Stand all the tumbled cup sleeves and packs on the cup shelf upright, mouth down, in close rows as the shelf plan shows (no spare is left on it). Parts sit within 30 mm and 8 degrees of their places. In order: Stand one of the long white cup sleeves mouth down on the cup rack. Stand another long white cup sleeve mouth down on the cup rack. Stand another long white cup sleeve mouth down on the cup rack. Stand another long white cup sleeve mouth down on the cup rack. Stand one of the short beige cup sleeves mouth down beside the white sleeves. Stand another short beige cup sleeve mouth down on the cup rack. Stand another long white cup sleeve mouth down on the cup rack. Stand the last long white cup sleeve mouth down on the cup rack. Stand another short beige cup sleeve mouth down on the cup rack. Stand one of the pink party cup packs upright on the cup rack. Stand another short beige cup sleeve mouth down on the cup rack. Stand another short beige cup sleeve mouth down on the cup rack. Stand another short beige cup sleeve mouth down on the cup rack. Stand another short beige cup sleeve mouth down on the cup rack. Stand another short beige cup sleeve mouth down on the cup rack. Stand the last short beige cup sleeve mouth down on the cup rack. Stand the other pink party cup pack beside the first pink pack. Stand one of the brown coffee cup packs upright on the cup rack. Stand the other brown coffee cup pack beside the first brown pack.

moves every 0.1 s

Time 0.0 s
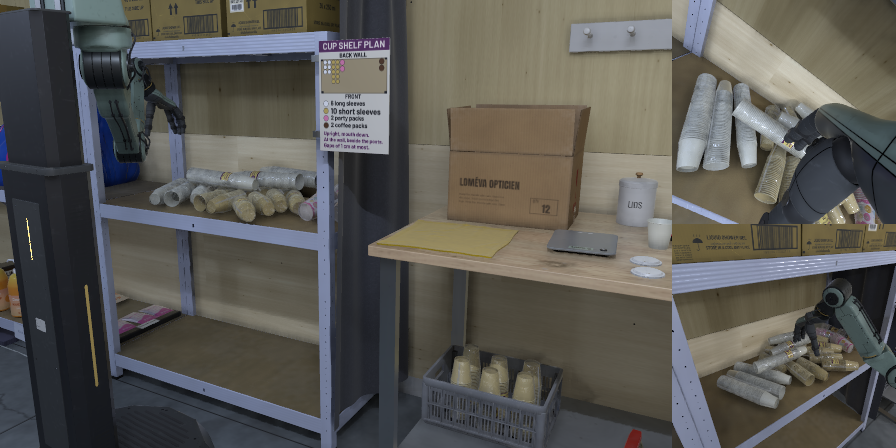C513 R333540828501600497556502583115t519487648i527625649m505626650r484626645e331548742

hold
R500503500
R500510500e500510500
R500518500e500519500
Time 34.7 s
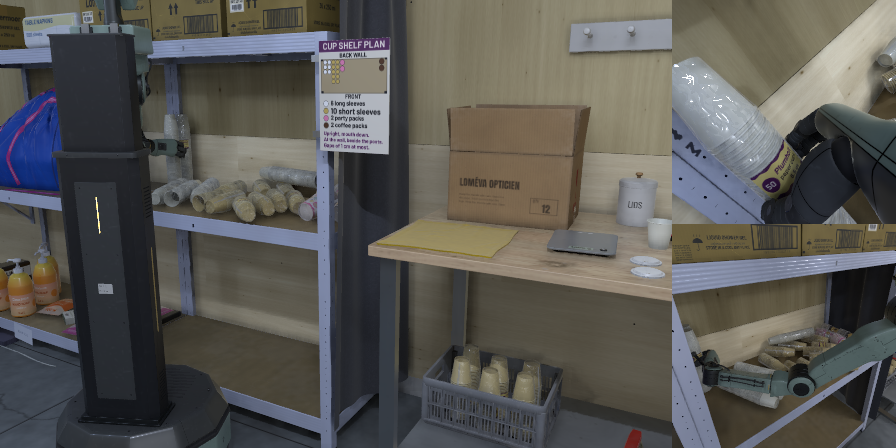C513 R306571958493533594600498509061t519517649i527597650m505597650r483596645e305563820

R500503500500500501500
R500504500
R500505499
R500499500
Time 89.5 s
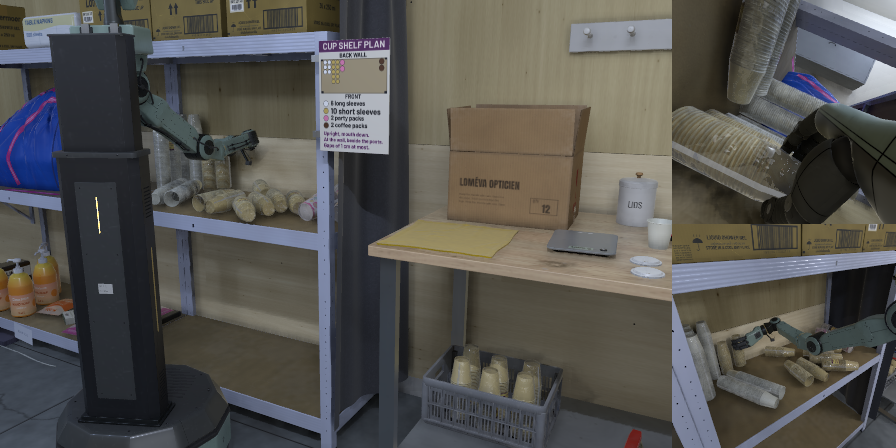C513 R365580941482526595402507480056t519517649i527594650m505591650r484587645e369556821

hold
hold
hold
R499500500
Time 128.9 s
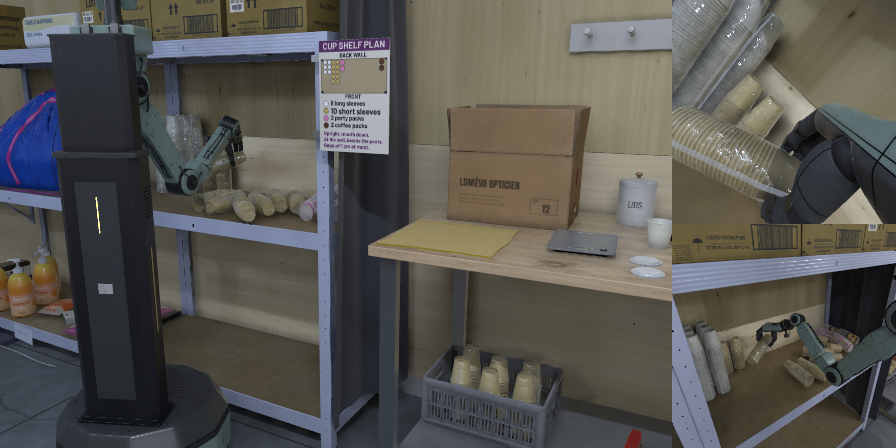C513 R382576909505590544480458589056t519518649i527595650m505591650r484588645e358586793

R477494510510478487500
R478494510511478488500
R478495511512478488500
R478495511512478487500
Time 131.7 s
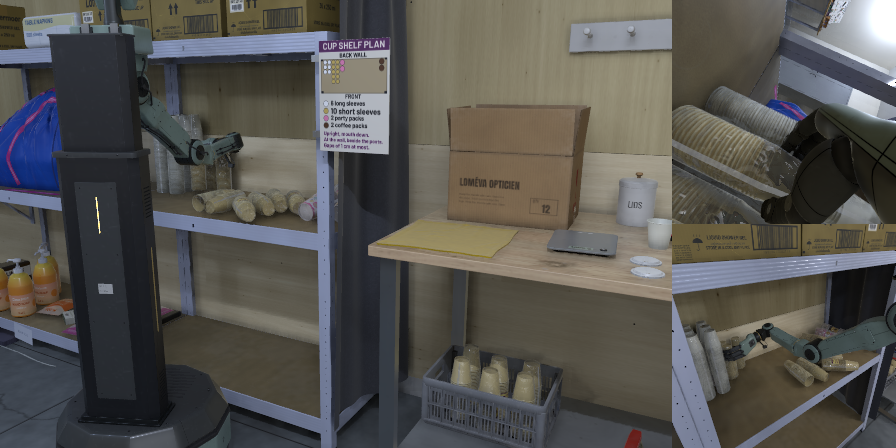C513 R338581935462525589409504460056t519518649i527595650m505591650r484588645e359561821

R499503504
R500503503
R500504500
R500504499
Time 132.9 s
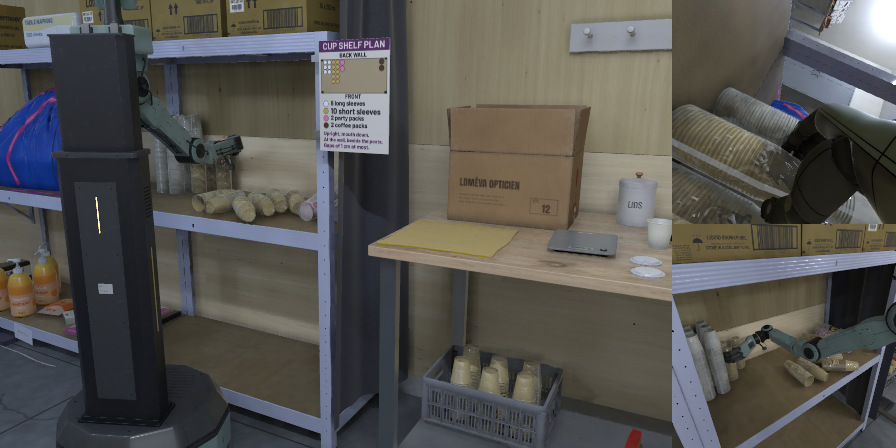C513 R338584936462525589409505460056t519518649i527595650m505591650r484588645e359560822

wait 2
Rt501536492i500481497m501491498r501500500
Rt494485499i500514500m500512500r500513500
Rt493481499i500517500
Ri499517499m500512499r500513500
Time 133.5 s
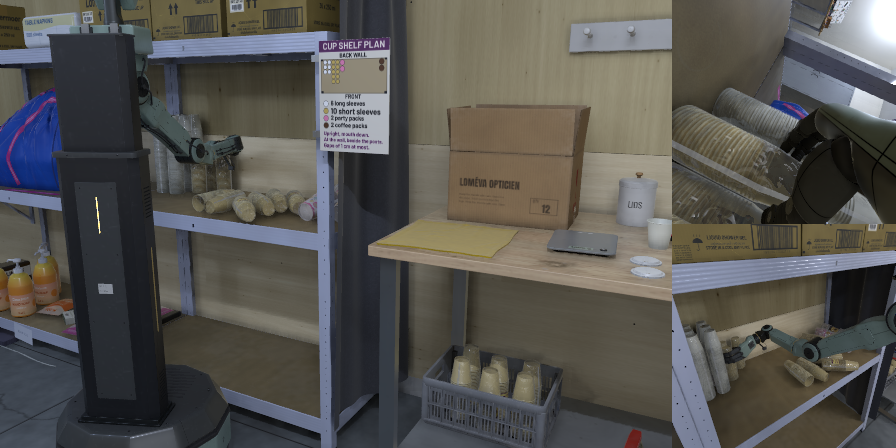C513 R338584936462525589409505460080t514506648i527608650m505601650r484599645e359560822

Ri500508499r500504500
Rt499501499i500497500m500499500r500498500
Rt500507500i501493501m500496501r500496500
Rt501509500r500496500
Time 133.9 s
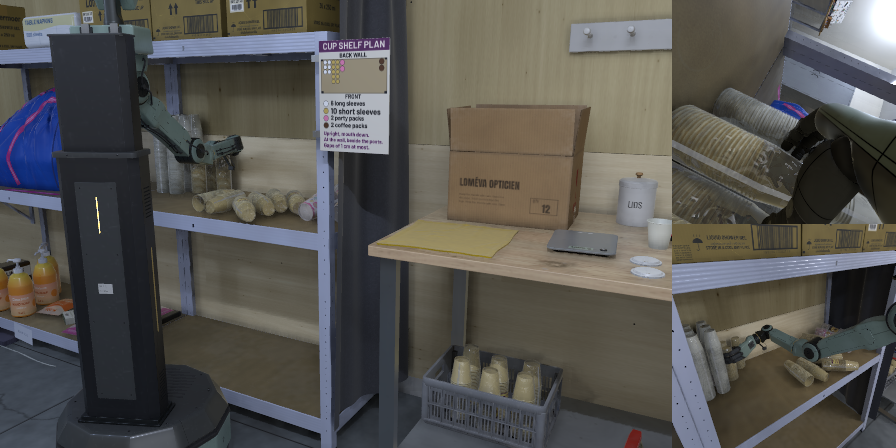C513 R338584936462525589409505460081t513504648i527607650m505602650r484599645e359560822

Ri501496500m500498500
hold
Rt500502501
Rt500501500
Rt500501500
R501499498
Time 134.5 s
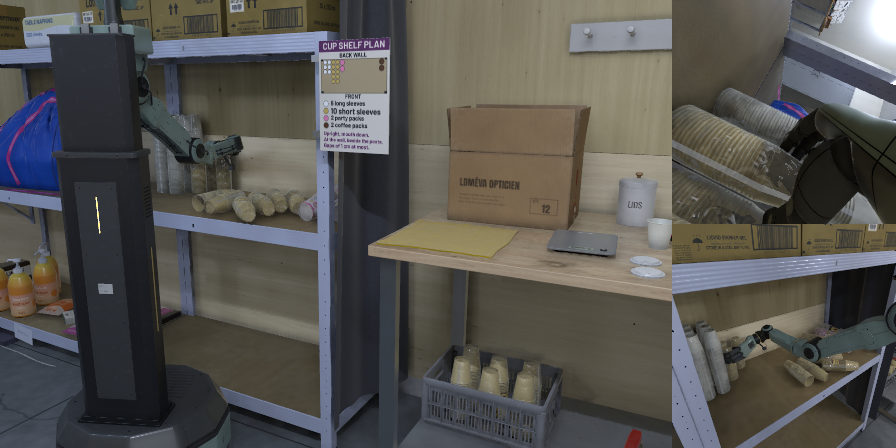C513 R338584936462525589409505460074t513510648i528604650m505600650r484598645e359560822

R504498490
R508497481
R514496470
R518495462499501502500
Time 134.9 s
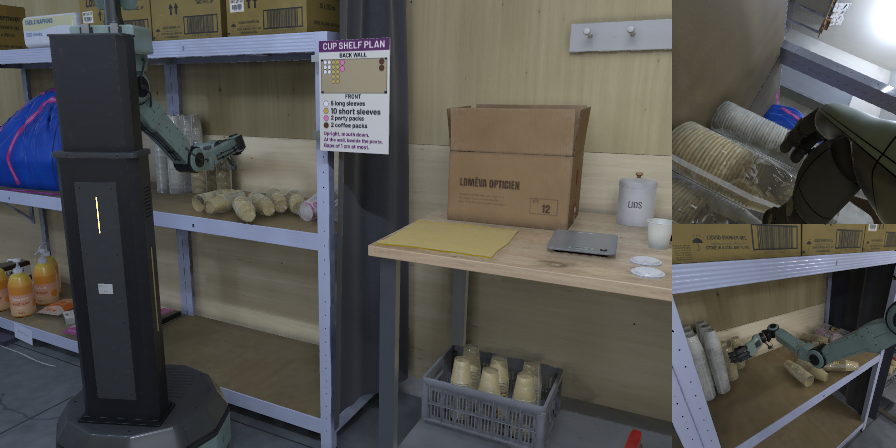C513 R343583926463526589408505460074t513510648i528604650m505600650r484598645e360568815

R523494460495506506500
R527493461492510509500
R529492461491514512500
R531492461489517514500
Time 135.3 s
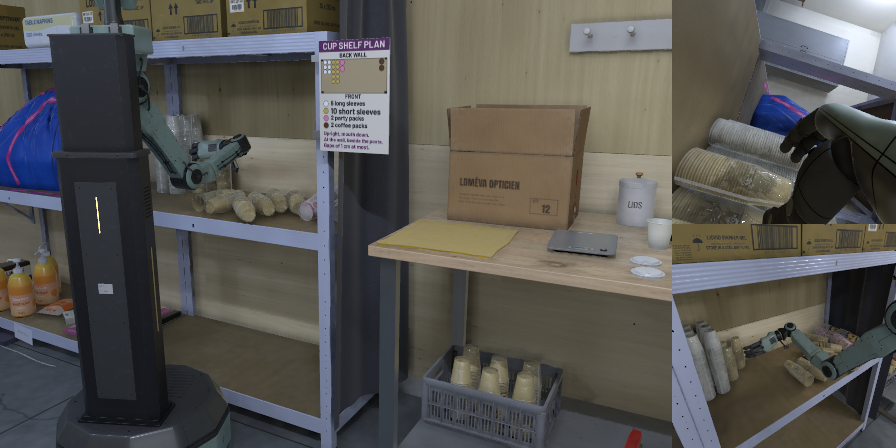C513 R355580908475533591403487478074t513510648i528604650m505600650r484598645e361581799

R532493462489519516500
R532494464489519517500
R532494466489519517500
R533495466490520517500
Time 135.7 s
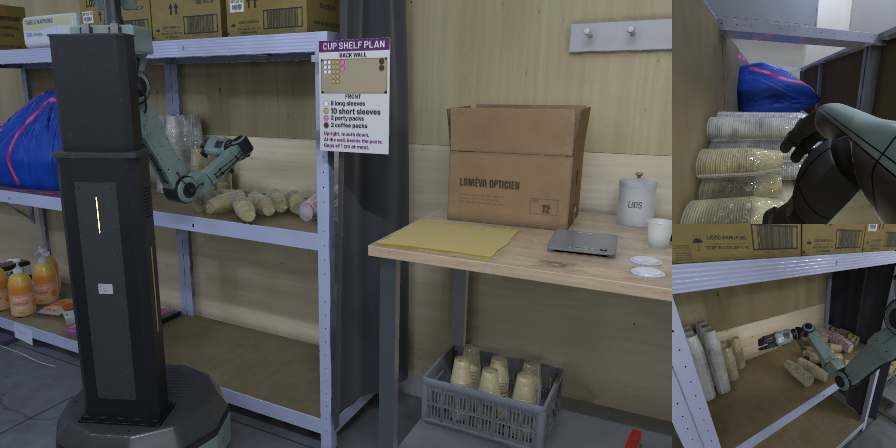C513 R370576892492545589408462511074t513510648i528604650m505600650r484598645e359590782

R533495466491520517500
R532495467492520517500
R533496467492521517500
R533496467492521517500
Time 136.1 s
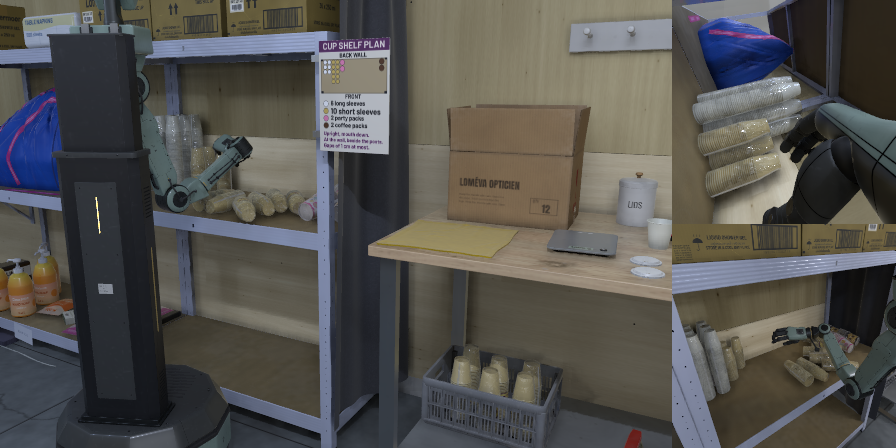C513 R384574877506556582430444543074t513510648i528604650m505600650r484598645e355596769

R533496466493520517500
R533497467493521517500
R534497468493521517500
R534497468494521517500
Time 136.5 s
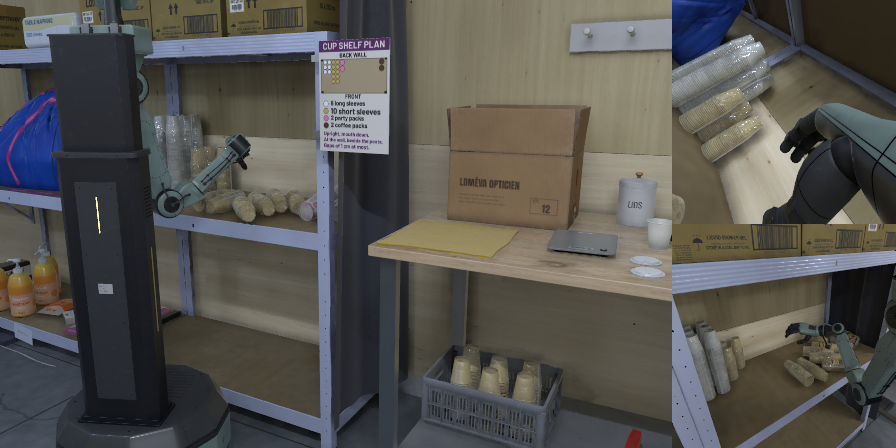C513 R399572863513567573464435567074t513510648i528604650m505600650r484598645e352599760

R535498467495522517500
R535498466495522517500
R534498466495522516500
R534498466496522516500
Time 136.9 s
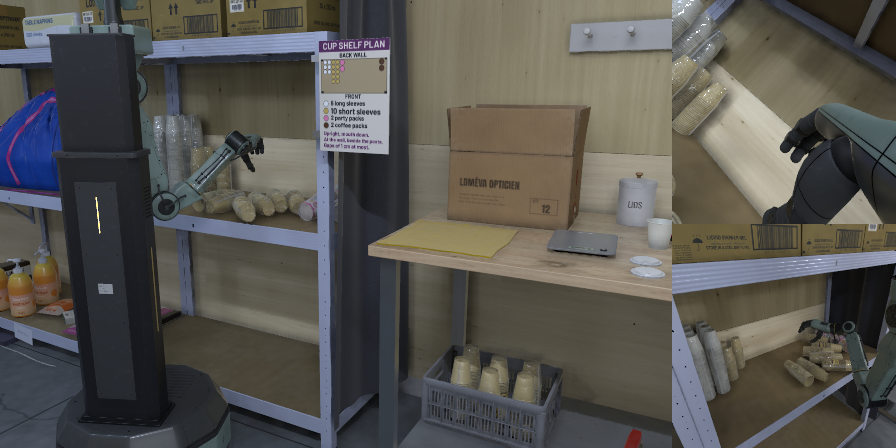C513 R415570848517576562505436577074t513510648i528604650m505600650r484598645e350599755

R535499467497522516500
R535499467497523516500
R534500467497523516500
R534500467497523516500
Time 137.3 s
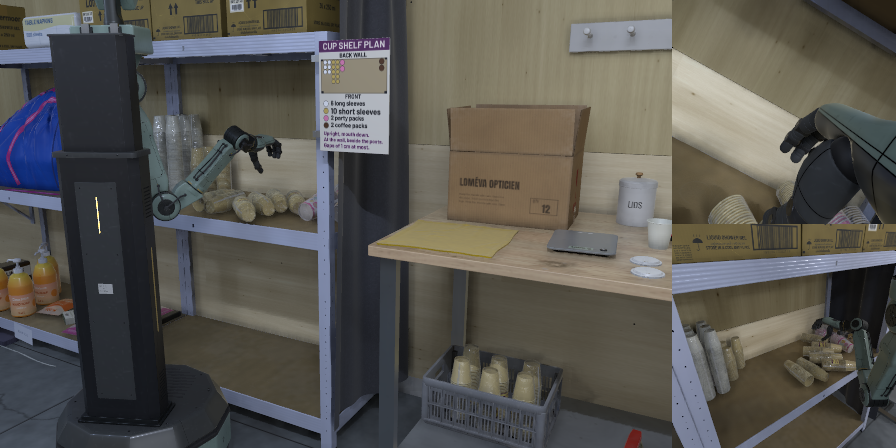C513 R431570834516583554546446570074t513510648i528604650m505600650r484598645e352599753

R534500467498523516500
R534500467498523515500
R533501468498524515500
R532502469498524515500
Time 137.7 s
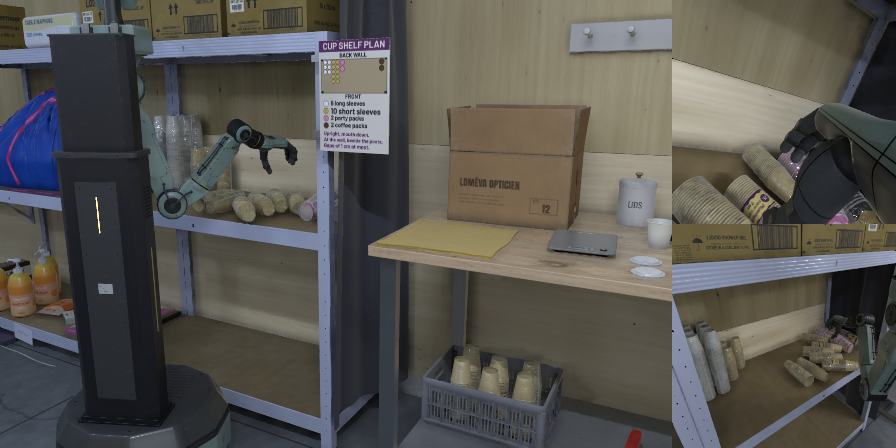C513 R446570819513587547579462548074t513510648i528604650m505600650r484598645e358598754

R532503469499524514500
R532503469499524514500
R530504470499524514500
R529506471499524514500
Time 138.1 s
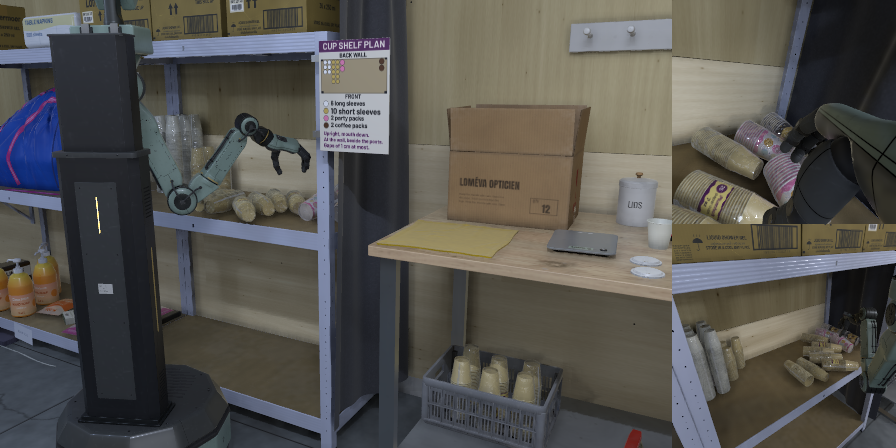C513 R461572805509590543597482516074t513510648i528604650m505600650r484598645e367595755

R528507472500524514500
R527508474500524513500
R526509476499525513500
R525511478499524513500
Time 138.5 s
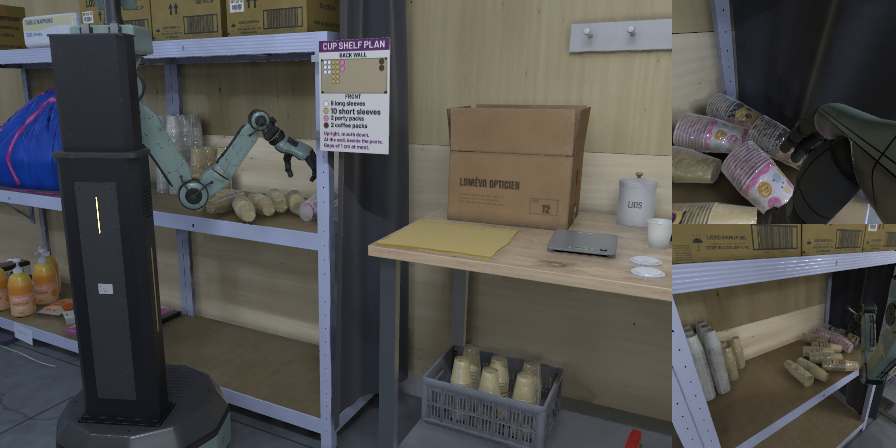C513 R473576793506591541598504478074t513510648i528604650m505600650r484598645e377590756

R522514481499522512500
R519517485499519510500
R514519491499515507500
R509522498499511505500
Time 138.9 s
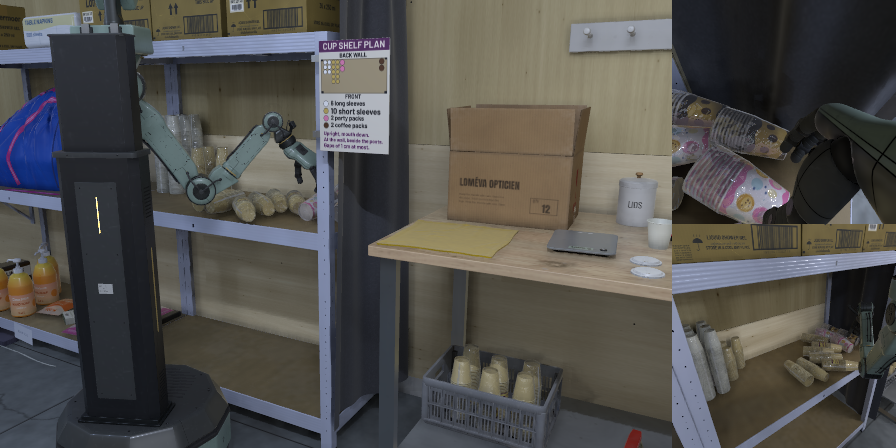C513 R481584787504592540587517454074t513510648i528604650m505600650r484598645e383587758

R505518501499506502500
R502508501
hold
R500500500500500500500
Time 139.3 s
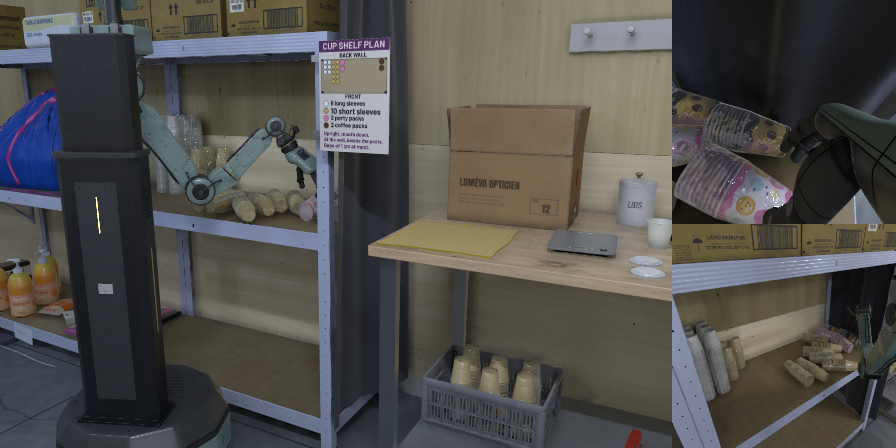C513 R482588787504592539585517451074t513510648i528604650m505600650r484598645e382587759

hold
R500502501t506497501i500501500m500505500r500508500
R499507503t506493501i500505500m500509500r500512500
R498514505500501500500t505490501i500508500m500511500r500514500
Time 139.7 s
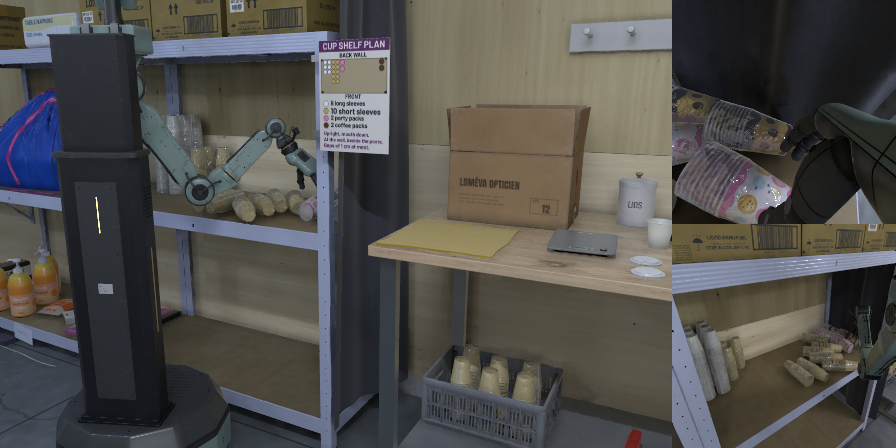C513 R482590788504592539585517451083t518505649i528607650m505607650r484607646e382587759

R498520506t502491500i500508500m500509500r500510500
R498524506500501500500
R498525507t500498500
R499521506
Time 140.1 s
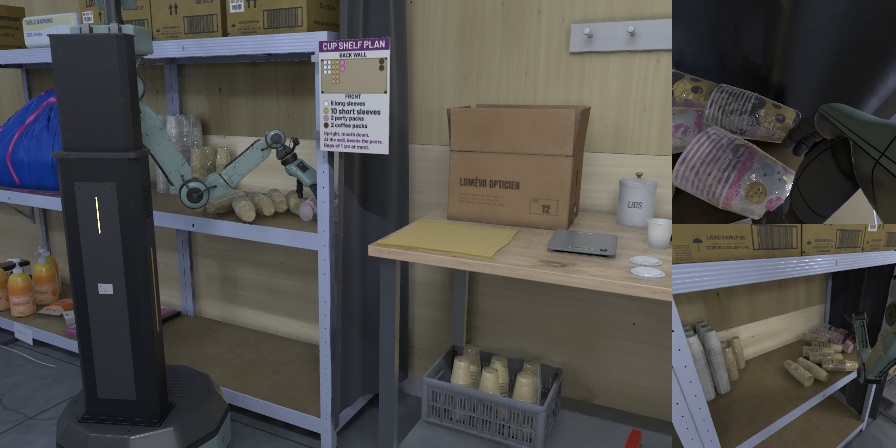C513 R481601791504592539585518450096t519498649i528613650m505613650r484614646e377590759

R500512504
R500506502
R500504501
R500504501
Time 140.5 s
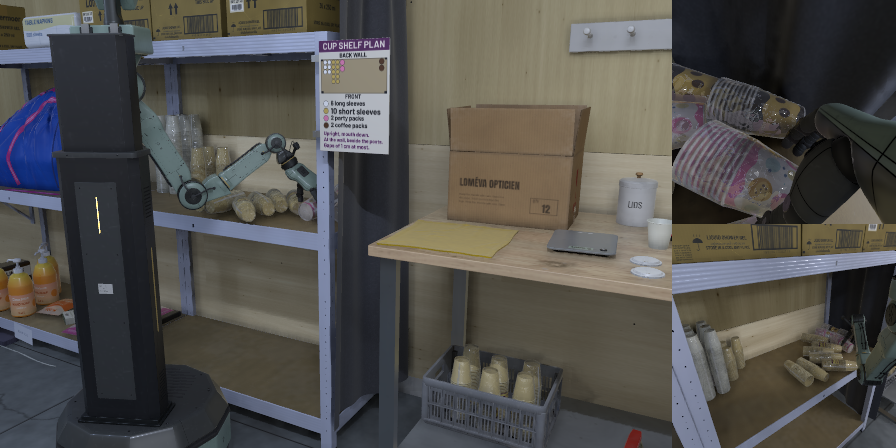C513 R481604792504592539585518450096t519498649i528613650m505613650r484614646e375591759

R500504501
R500505501
R500507502
R500509503
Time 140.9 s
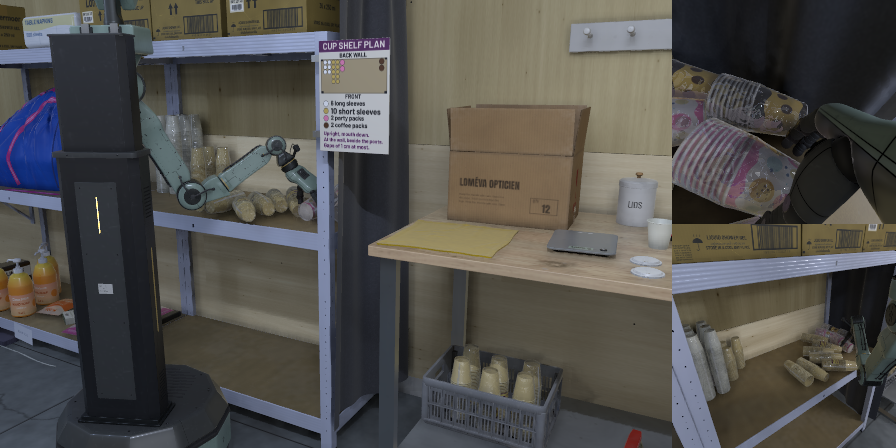C513 R481606793504592540585518450098t520497649i528613650m505613650r484614646e374591759

R499510503t500501500
R499511503t500503500
Rt498505500
Rt497507500
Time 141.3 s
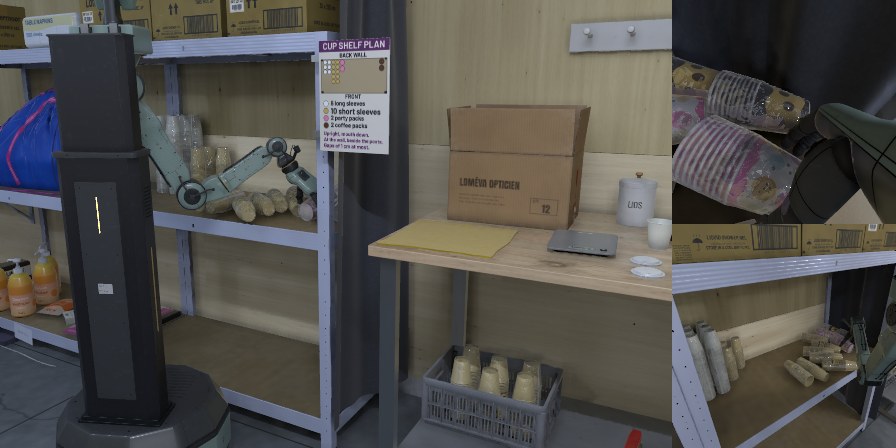C513 R481607793503591541584520450102t523492648i528613650m505613650r484614646e375591759

Rt496509501
Rt495510501
Rt496509501i500497500m500496500r500497500
Rt497510501i500496500m500495500r500495500
Ri500496500m500495500
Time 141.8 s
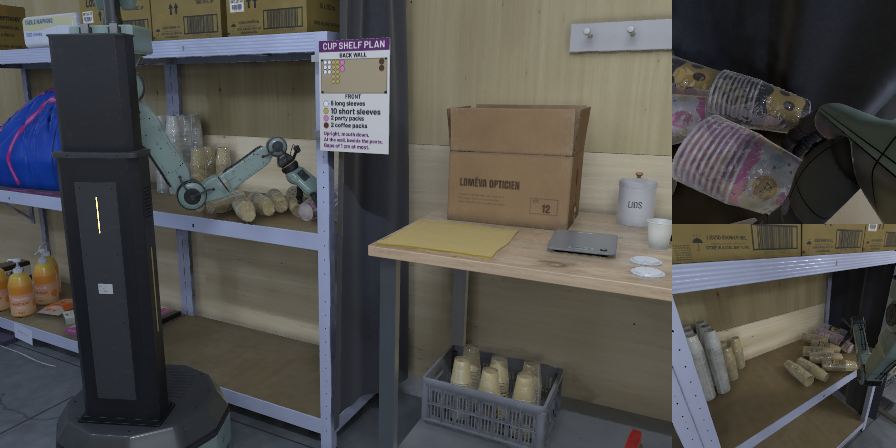C513 R481607793503591541584520450098t522494648i528611650m505610650r484612646e375591759

Ri500496500m500495500r500495500
Ri500495500m500495500r500495500
Rm500495500r500495500
Rt496509501i500495500m500495500r500495500
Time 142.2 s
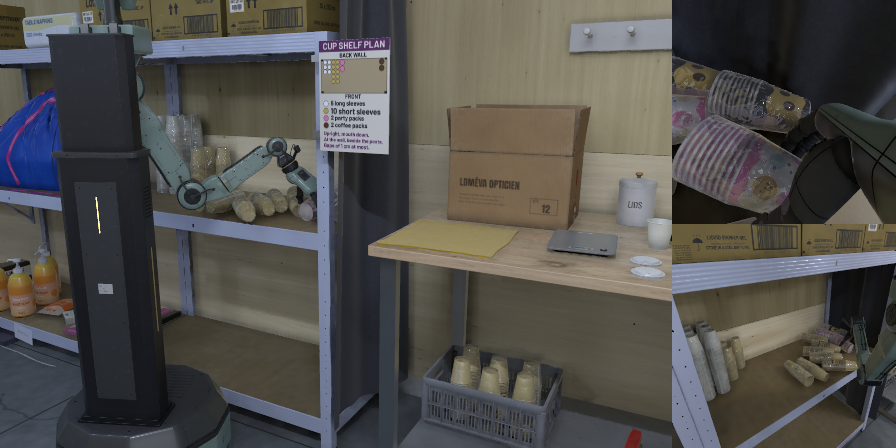C513 R481607793503591541584520450091t523495648i528606650m505605650r484606646e375591759

Rt496509501i500495500m500495500r500495500
Ri500495500m500495500r500495500
Ri500495500m500495500r500495500
Rt496505501i500495500m500495500r500495500
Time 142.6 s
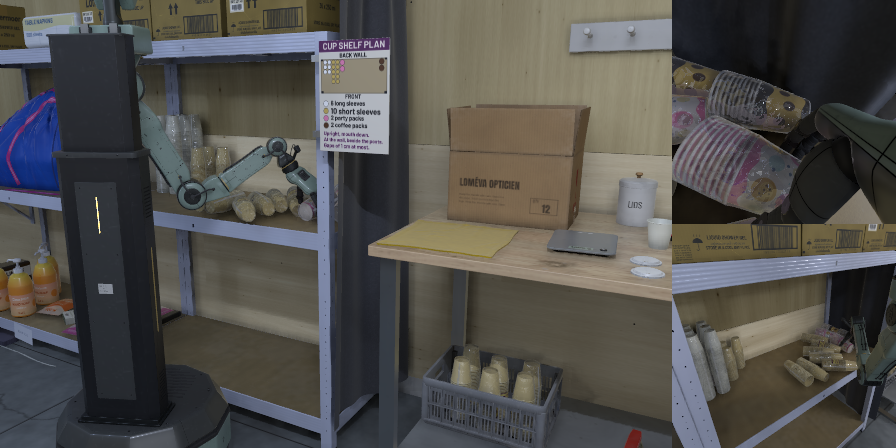C513 R481607793503591541584520450085t523495648i527600650m505599650r484600646e375591759

Ri500495500m500495500r500495500
Rt496504501i500495500m500495500r500495500
Rt497505501i500495500m500495500r500495500
Rt497505501i500495500m500495500r500495500
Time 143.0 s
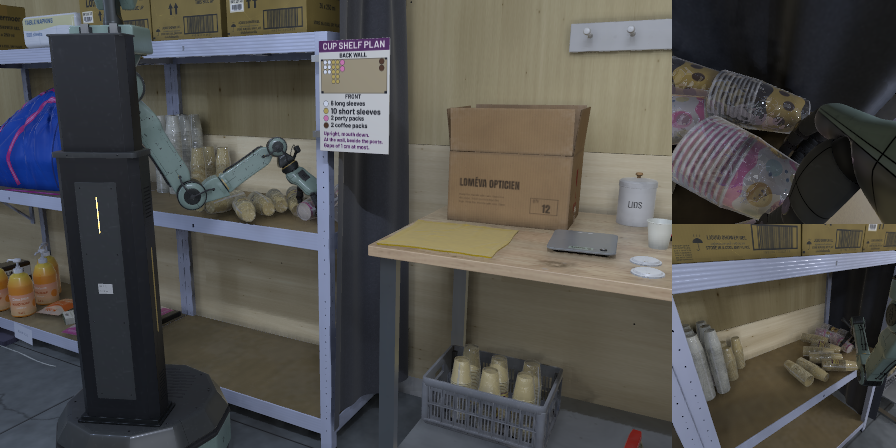C513 R481607793503591541584520450082t523492648i527594650m505593650r484594646e375591759

Rt497505501i500495500m500495500r500495500
Rt497505501i500499500m500495500r500495500
Ri500499500m500499500r500495500
Rt497516502i500494499m500498499
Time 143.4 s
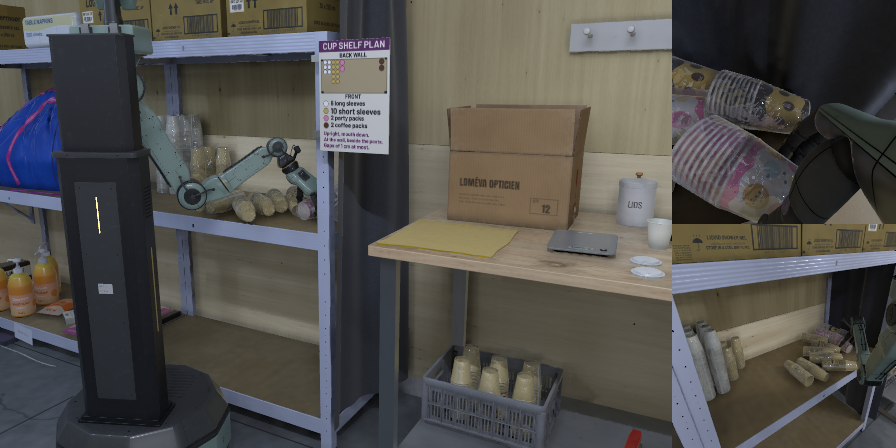C513 R481607793503591541584520450080t523491648i527592650m505588650r484587646e375591759

Rt498531502i500487497m500495498
Rt499546500i499479495m500491497
Rt499548498i499479495m500491497
Rt499545497i499477495m501490497r500499500
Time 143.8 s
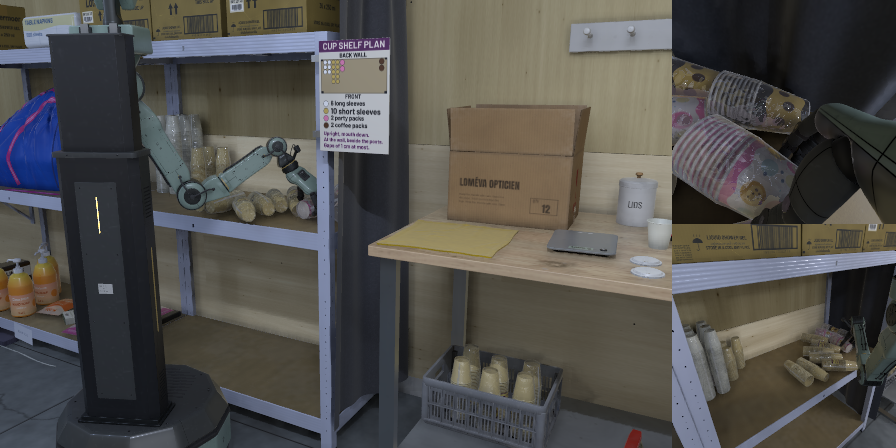C513 R481607793503591541584520450070t523499649i527589649m505586649r484586646e375591759

Rt498544497r500498500
Ri500476494m501489497
hold
Rt497543497
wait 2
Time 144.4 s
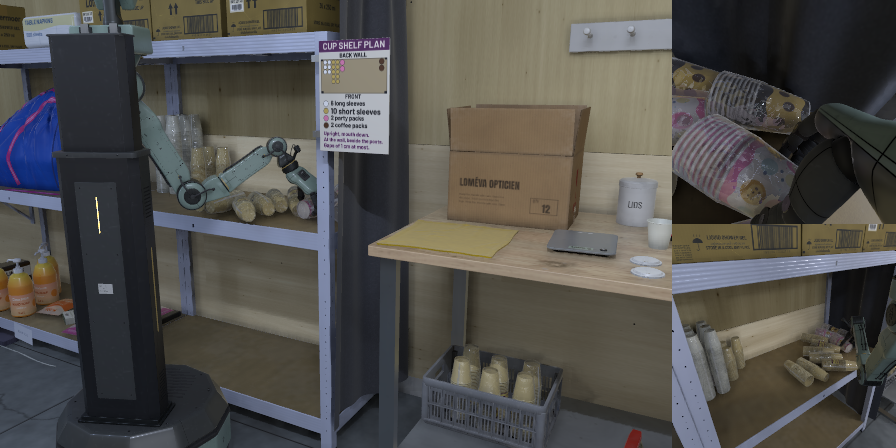C513 R481607793503591541584520450069t524500649i527589650m505586649r484584646e375591759

R499499500
R499489499
R499475500499498498500
R497466501499494498500r500494498
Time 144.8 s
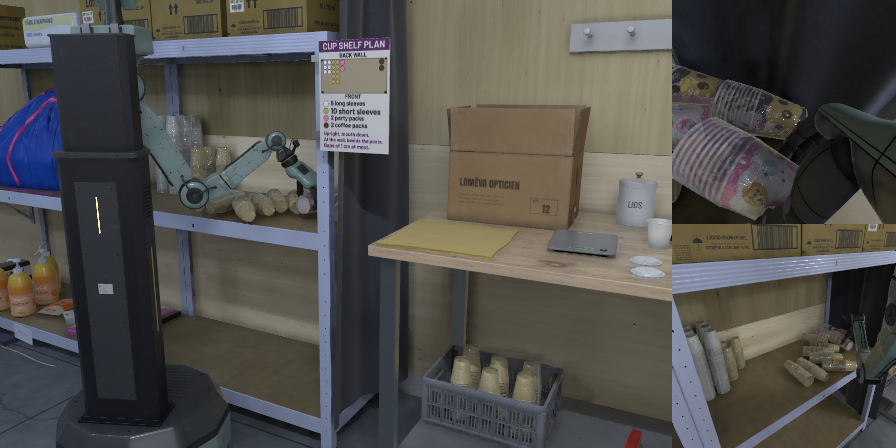C513 R480600793503592540586518452069t520500649i527589650m505587649r484584646e376590759

R495467504499488497500
R494472509499484497500
R493479511499485498500t502543497r500496499
R494486510500487498500
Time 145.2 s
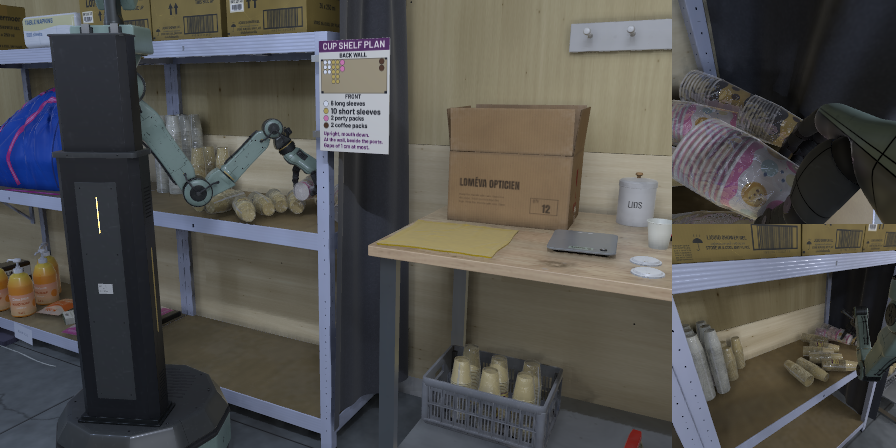C513 R477588797499592538595513471069t520500649i527589650m505587649r484583645e379588760

R496493506500492499500
R499497501
Rt503543497
hold
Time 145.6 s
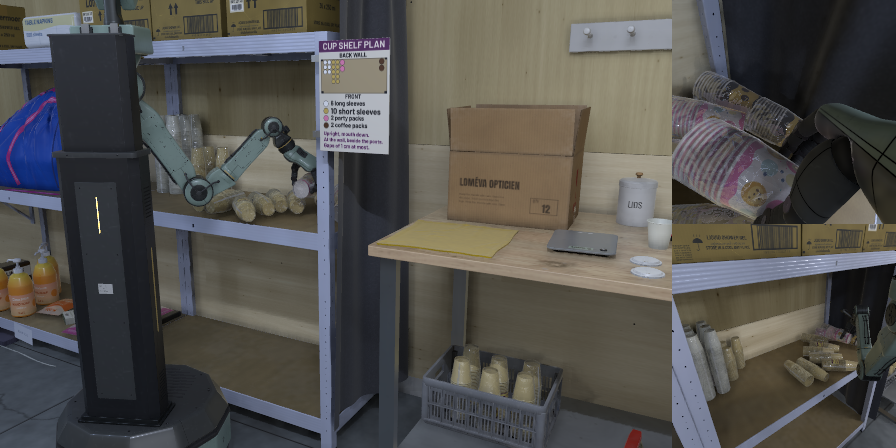C513 R477587798497592538596513475069t521500649i527589650m505586649r483582645e380588760

R499498502500499500500
R493490512500494499500
R487482523499489496500
R483480530498483494500
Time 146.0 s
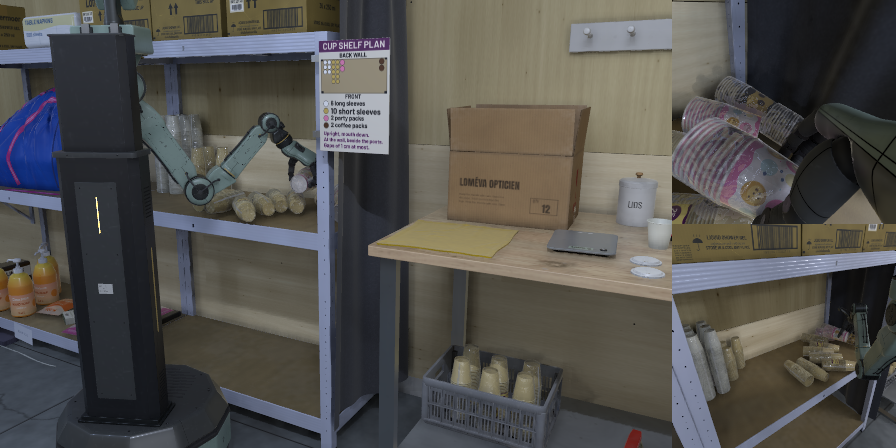C513 R473582806497593536599509487069t522500649i527589650m505586649r483582645e380588761

R480481533497478493500
R480484532496475492500
R480487532496474491500
R479489532497474490500
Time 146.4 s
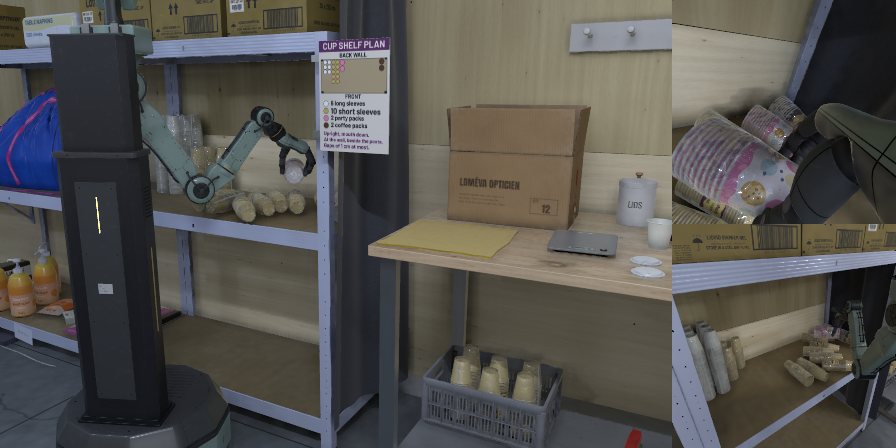C513 R463575821497596529597496525069t522500649i527589650m505586649r483582645e379587765

R478491532498474490500
R478493532499474490500
R478494531499474489500
R477495531499475488500
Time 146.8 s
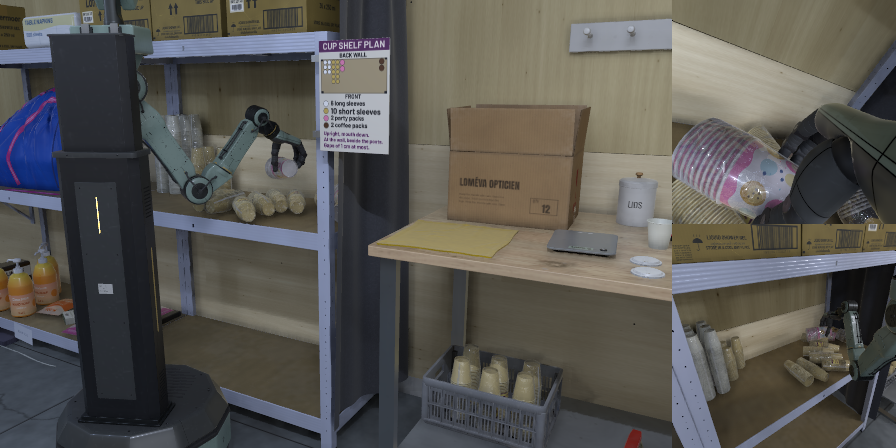C513 R452572835503597525577482561069t522500649i527589650m505586649r483582645e377588768

R477496531500475488500t503542497i500476494r500497500
R476496531500475488500
R476497530500475488500
R476498531501475488500r500501500
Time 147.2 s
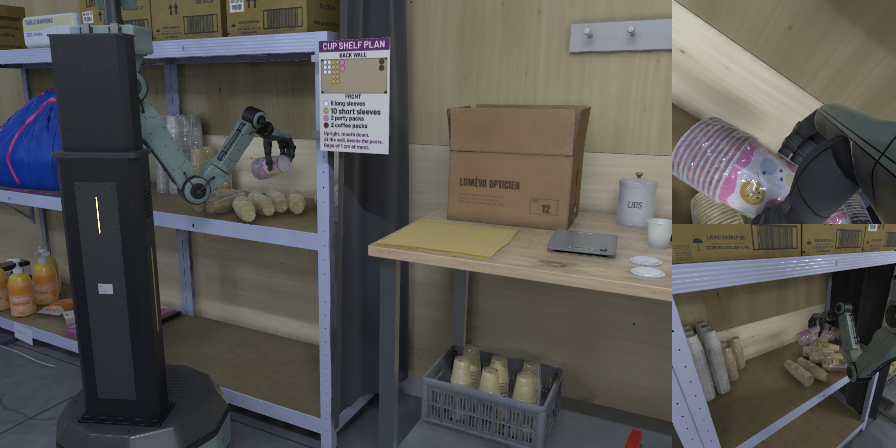C513 R440571848512596527543471585069t523500649i528589650m505586649r483582645e374589770

R476499531502475487500
R475499531502476486500
R475500531503476486500r501497500
R474501531503476487500m500489497r501495499
